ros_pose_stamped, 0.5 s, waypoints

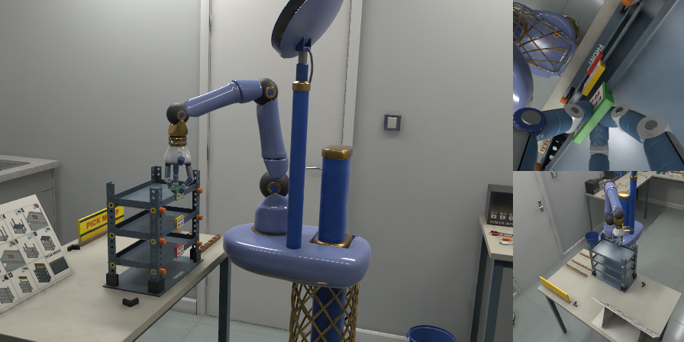R 319 265 310, 1 0 -100, 100 8 1, 2, tips 0 -13 145, 3 5 145, -7 5 144. Base. Camera -496 1843 738, 32 -93 -20, -94 -33 3
pose: {position: {x: 0.3186, y: 0.2650, z: 0.3097}, orientation: {x: 0.679, y: 0.734, z: 0.001, w: 0.005}}
gripper: {position: 0.0021}
thumb: {thumb_x: 0.0000, thumb_y: -0.0134, thumb_z: 0.1449}
index: {index_x: 0.0028, index_y: 0.0050, index_z: 0.1447}
middle: {middle_x: -0.0066, middle_y: 0.0047, middle_z: 0.1437}
base: {forward: 0.0000, left: 0.0000, turn_left: 0.000}

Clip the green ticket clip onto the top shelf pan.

pose: {position: {x: 0.3172, y: 0.2653, z: 0.3086}, orientation: {x: 0.679, y: 0.734, z: 0.002, w: 0.005}}
gripper: {position: 0.0036}
thumb: {thumb_x: 0.0000, thumb_y: -0.0148, thumb_z: 0.1452}
index: {index_x: 0.0042, index_y: 0.0053, index_z: 0.1450}
middle: {middle_x: -0.0079, middle_y: 0.0050, middle_z: 0.1439}
